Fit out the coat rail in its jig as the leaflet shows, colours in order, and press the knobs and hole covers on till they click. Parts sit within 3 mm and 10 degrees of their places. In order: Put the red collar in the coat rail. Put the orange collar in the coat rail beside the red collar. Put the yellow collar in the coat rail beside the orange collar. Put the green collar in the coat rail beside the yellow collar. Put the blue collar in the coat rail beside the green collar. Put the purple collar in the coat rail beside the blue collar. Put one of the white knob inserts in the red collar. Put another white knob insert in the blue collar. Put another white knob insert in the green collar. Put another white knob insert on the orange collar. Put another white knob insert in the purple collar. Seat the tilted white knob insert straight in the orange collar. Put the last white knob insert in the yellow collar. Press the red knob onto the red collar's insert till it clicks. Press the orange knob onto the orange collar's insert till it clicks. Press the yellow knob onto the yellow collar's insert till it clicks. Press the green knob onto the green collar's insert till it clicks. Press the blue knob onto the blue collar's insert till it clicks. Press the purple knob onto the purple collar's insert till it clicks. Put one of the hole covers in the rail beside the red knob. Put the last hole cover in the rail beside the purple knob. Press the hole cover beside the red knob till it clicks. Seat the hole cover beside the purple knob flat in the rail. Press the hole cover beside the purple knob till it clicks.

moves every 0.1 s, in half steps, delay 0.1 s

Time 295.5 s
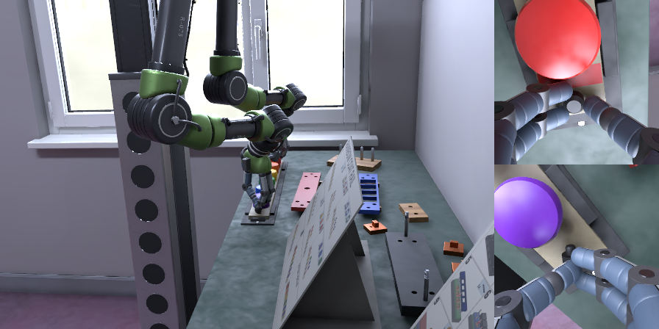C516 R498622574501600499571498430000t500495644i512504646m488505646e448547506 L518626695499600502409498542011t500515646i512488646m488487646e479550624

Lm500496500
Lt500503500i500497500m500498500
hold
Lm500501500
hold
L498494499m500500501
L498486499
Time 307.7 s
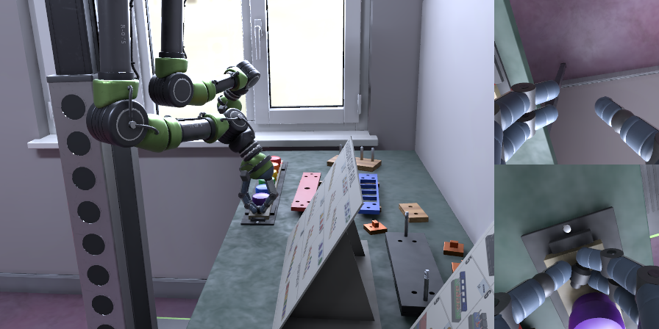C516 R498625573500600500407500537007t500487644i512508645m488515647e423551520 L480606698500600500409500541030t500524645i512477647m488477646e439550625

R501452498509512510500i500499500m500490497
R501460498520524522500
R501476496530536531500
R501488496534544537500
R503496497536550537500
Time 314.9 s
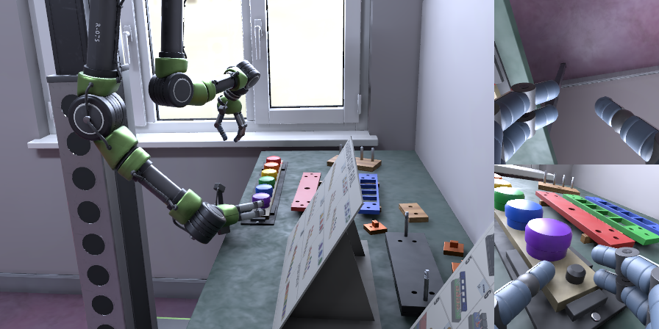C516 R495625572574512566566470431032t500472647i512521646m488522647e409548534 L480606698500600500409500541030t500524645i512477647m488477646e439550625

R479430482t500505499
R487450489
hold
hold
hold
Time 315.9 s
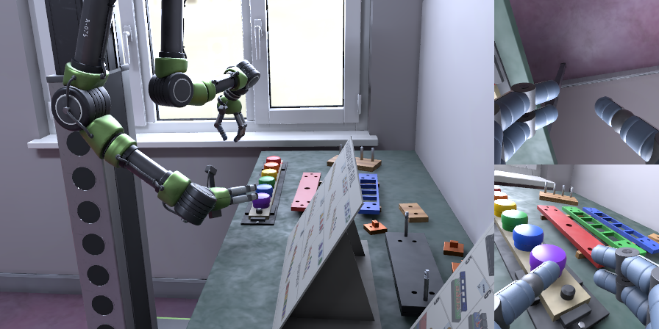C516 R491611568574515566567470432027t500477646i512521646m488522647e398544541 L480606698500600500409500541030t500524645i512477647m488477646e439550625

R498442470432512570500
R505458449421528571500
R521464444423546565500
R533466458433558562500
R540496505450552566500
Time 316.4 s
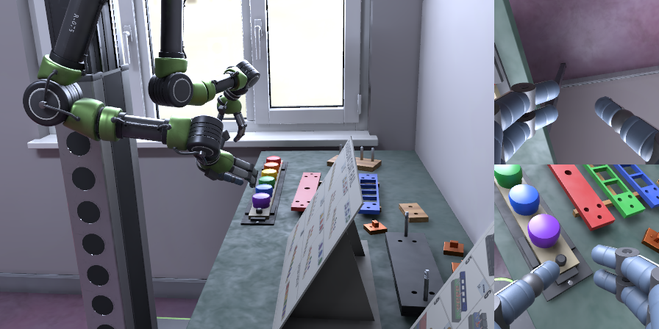C516 R490602562560568542574474438027t500477646i512521646m488522647e386540531 L480606698500600500409500541030t500524645i512477647m488477646e439550625

R537540555469540578500
R535574585476528589500
R533586591474518595500
R525578570476510576500
R516568541481506551500
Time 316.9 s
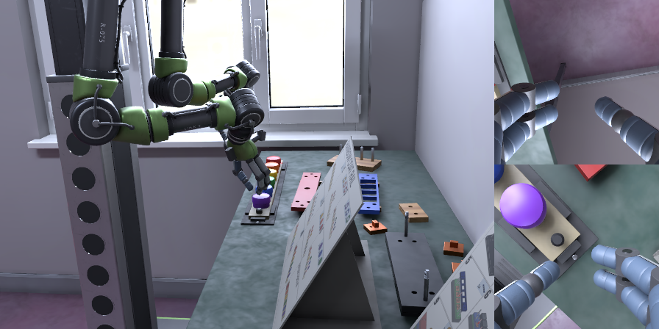C516 R497610569522597508566492425027t500477646i512521646m488521647e415550523 L480606698500600500409500541030t500524645i512477647m488477646e439550625

R504548518
hold
hold
hold
hold
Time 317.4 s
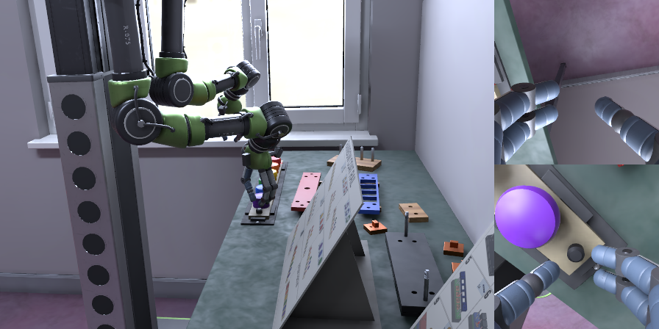C516 R498619575500600499565500424027t500477646i512521646m488521647e431552529 L480606698500600500409500541030t500524645i512477647m488477646e439550625

hold
R501506498t500506500i500495500m500495500
R501510498
R501514498m500495500
R501516498t500506500i500495500m500495500
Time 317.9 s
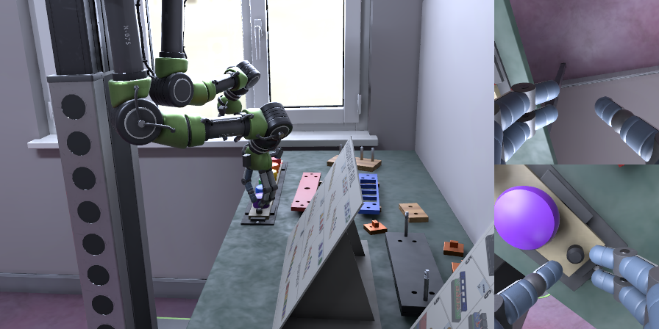C516 R499620575500600500565500424020t500481646i512518647m488519647e431552529 L480606698500600500409500541030t500524645i512477647m488477646e439550625

R500514500t500506500i500495500m500495500
R500510500t500506500i500495500m500495500
R498506499t500506500i500495500m500495500
Rt500506500i500495500m500495500
Rt500506500i500495500m500495500
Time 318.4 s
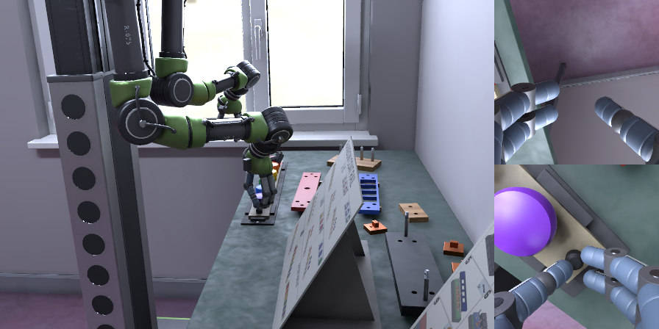C516 R499623574500600500565500424006t500489646i512512647m488512647e432552529 L480606698500600500409500541030t500524645i512477647m488477646e439550625

Ri500495500m500495500
Rt500501500i500497500m500497500
Rt500506497i500496498m500496498
hold
R498502499
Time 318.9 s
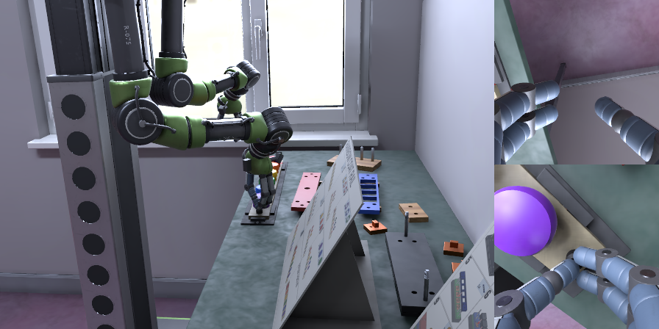C516 R499623574500600500565500424000t500494646i512506646m488506647e432552529 L480606698500600500409500541030t500524645i512477647m488477646e439550625

R498504499i500499499
R498508499t500505498i500498499m500497499
R500508500i500497499
R498510499t500506498i500496499m500496499
R499510497t500506497i500495498m500495498
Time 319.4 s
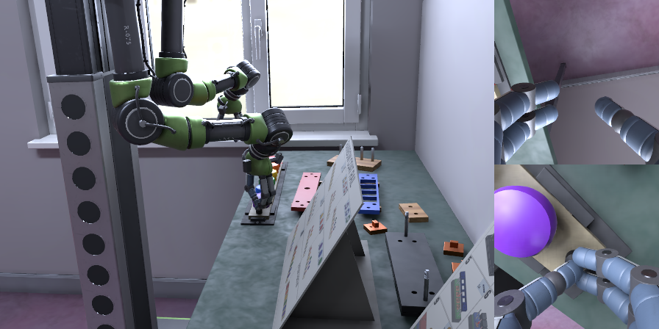C516 R499624575500600500565500424000t500497644i512506645m488506646e432552529 L480606698500600500409500541030t500524645i512477647m488477646e439550625

R501510498t500507497
Ri500494497m500494497
R501510496500500500500t500508496i500493497m500493497
hold
Rt500509496i500493497m500493497
Rt500510496i500492497m500492497
R501506496
R501494496t500504498i500497498m500497498
R501474496t500492501i500506500m500506500
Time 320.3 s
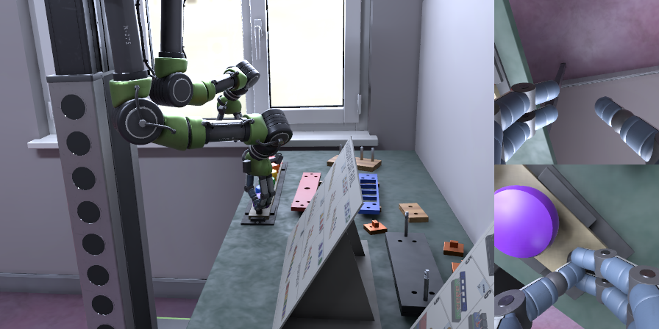C516 R499624575500600500565500424000t500498643i512504645m488504645e432552529 L480606698500600500409500541030t500524645i512477647m488477646e439550625

R501430498t500485502i500512501m500512501
R498384499t500485502i500512502m500512502
R496356499504500495500m500509501
R494354498505500491500
R496376499503500497500t500498500
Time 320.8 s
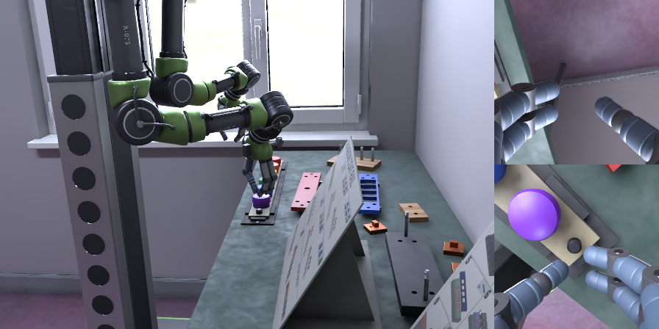C516 R499610575501600501565500424015t500484646i512516647m488516647e430552528 L480606698500600500409500541030t500524645i512477647m488477646e439550625

R498408499497500503500
R501444498496500507500
hold
hold
hold
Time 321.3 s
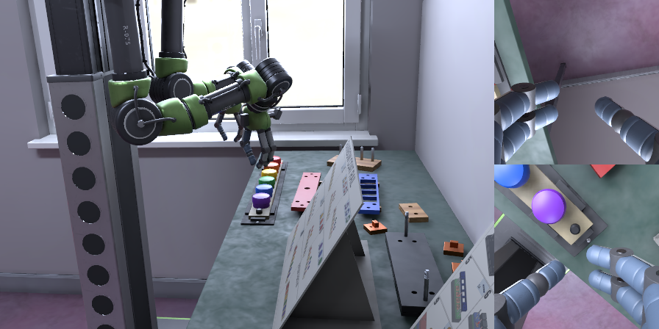C516 R499592574501600500565500424018t500482646i512517647m488517646e431552529 L480606698500600500409500541030t500524645i512477647m488477646e439550625

hold
hold
hold
R498500499
hold
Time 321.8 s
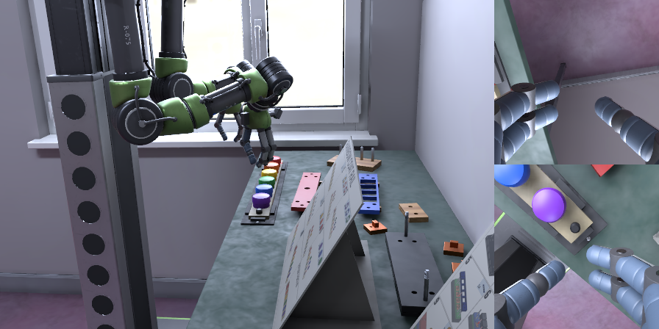C516 R499592574500600500565500424018t500482646i512517647m488517646e432552529 L480606698500600500409500541030t500524645i512477647m488477646e439550625

hold
hold
hold
hold
hold
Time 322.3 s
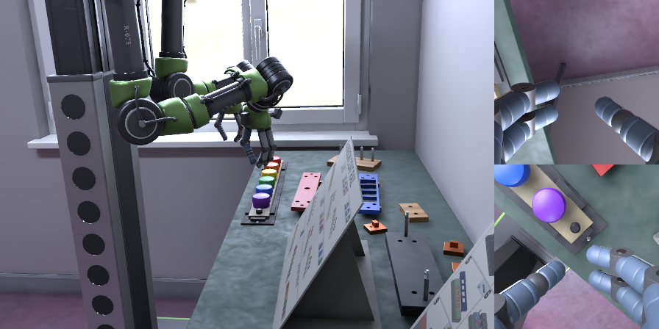C516 R499592574500600500565500424018t500482646i512517647m488517646e432552529 L480606698500600500409500541030t500524645i512477647m488477646e439550625

done
